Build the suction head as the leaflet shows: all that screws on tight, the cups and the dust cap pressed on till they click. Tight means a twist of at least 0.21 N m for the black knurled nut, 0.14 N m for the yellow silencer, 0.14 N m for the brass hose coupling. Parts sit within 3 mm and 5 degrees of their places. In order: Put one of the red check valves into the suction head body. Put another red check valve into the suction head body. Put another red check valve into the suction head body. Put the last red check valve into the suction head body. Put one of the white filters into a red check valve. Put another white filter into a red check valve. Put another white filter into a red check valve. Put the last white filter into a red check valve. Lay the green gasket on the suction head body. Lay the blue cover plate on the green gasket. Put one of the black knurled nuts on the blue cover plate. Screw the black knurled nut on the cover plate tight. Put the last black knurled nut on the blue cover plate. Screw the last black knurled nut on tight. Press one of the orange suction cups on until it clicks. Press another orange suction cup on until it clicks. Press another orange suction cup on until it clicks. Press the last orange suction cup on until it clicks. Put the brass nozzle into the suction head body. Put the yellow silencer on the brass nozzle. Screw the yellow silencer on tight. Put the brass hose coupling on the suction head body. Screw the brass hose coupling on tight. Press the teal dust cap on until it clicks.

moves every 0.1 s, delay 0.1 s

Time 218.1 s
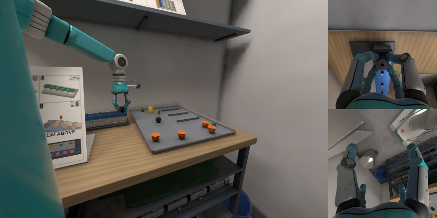C514 R603517257500600500435500576126t500427623i572500623m500572623r428500623e619467187 L450538403500600500593500464025t500519623i519500623m500481623r481500623e414459345 E550515

L499498500500545500500t500489495i486500493m500516492r516500492
L499498500501555500500i485500493m500517492
L499497499501557500500t500488495r517500492
L499497499500557500500
L499498500500557500500t500488494i484500492m500518491r518500491
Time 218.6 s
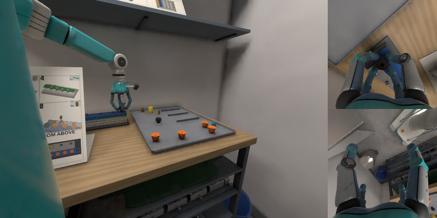C514 R603517257500600500435500576126t500427623i572500623m500572623r428500623e619467187 L450538403500600500540500409024t500519623i519500622m500481623r481500623e414460345 E550515

L499498499500558500500
L499498499501558501500t500487494i483500492m500519491
L499498499501557501500i483500491m500519490r519500491e501497500
L499497499500557500500i482500491m500520490r519500490
L499497500500557500500t500486493i481500490m500521489r520500489
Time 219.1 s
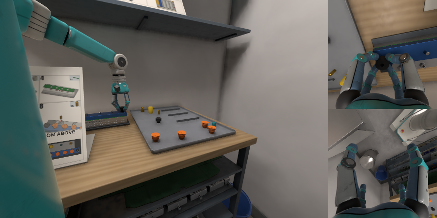C514 R603517257500600500435500576126t500427623i572500623m500572623r428500623e619467187 L450538403500600500438500422024t500518623i519500622m500481623r481500623e414460345 E550515

L499498499500557500500m500522489r521500489
L499498499501558500500
L499497499501558501500
L499497499500557501500
L499498499500557500500
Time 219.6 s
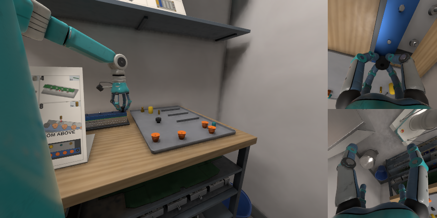C514 R603517257500600500435500576126t500427623i572500623m500572623r428500623e619467186 L450538403500600500402500518024t500518623i519500622m500481623r481500623e413460345 E550515

L499498499500558500500
L499497499501558500500
L499497499501557500500
L499497499500557501500e501498500
L499497499500557501500
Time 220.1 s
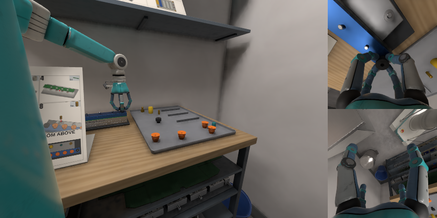C514 R603517257500600500435500576126t500427623i572500623m500572623r428500623e619467186 L450538403500600500470500595024t500519623i519500622m500481623r481500623e413461345 E550515

L499498499501553500500
L499497499501534500500
hold
hold
L499497500500500500500
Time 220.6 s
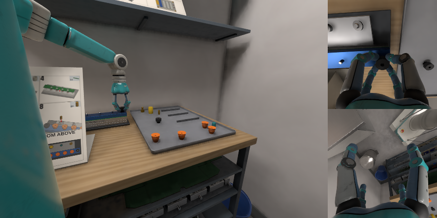C514 R603517257500600500435500576126t500427623i572500623m500572623r428500623e619467186 L450538403500600500542500591024t500519623i519500622m500481623r481500623e413461345 E550515

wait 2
Lt500489495i485501493m499516492r516501492
Lt500496499i495500498m500506498r506500498
Lt500501500i501500500m500499500r499500500
Lt500502500i502500500m500498500r498500500
L499498499t500503500i503500500m500497500r497500500
Lt500504500i504500500m500497500r497500500
Lt500507499i507500500m500492499r493500499
Lt500506500m500494500
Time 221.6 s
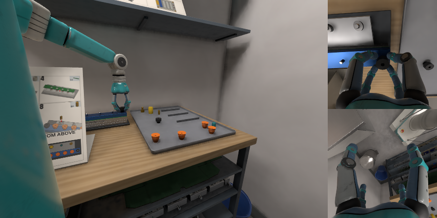C514 R603517257500600500435500576126t500427623i572500623m500572623r428500623e619467187 L450538403500600500542500591033t500524623i523500623m500477624r477500623e413461345 E550515

Lm500495500r495500500
Lm500498500
L500498500500496500500
L500498500500476500500
L500498499500455499500
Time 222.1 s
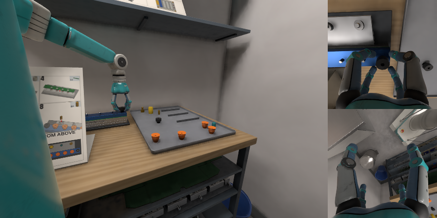C514 R603517257500600500435500576126t500427623i572500623m500572623r428500623e619467187 L450538404500600500535500594043t500528623i528500623m500472623r471500623e413461345 E550515

L499499499500445499500
L499499499500443500500
L500498500500443500500
L500498500500443499500
L499498499500442499500e502497501
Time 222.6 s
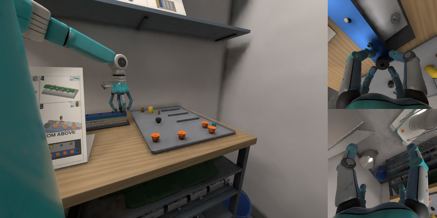C514 R603517257500600500435500576126t500427623i572500623m500572623r428500623e619467187 L450538403500600500437499578044t500528623i528500623m500471623r471500623e413461345 E550515

L499498499499443499500
L500498500500443499500
L500499500500443500500
L500498499499443500500
L499498499499443499500
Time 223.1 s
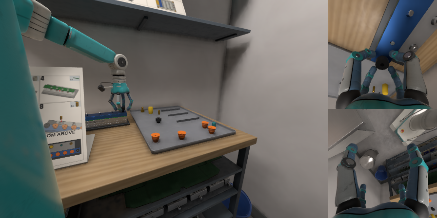C514 R603517257500600500435500576126t500427623i572500623m500572623r428500623e619467187 L450538403500600500402500480044t500528623i528500623m500471623r471500623e414460345 E550515

L499498499500443499500
L499498500500443500500
L500498500500443500500
L500498500500442500500e502497500
L499498499500442499500
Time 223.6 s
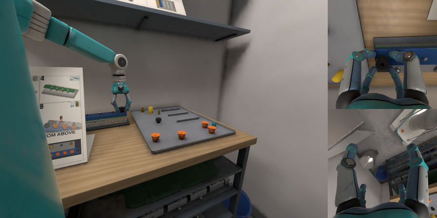C514 R603517257500600500435500576126t500427623i572500623m500572623r428500623e619467187 L450538403500600500471500404044t500528623i528500623m500471623r471500623e414460345 E550515

L500498499500443499500
L499499499499443500500
L499499500500442500500
L499498500500443499500
L499498499500447499500t500495500i497500501m500504500r504500500
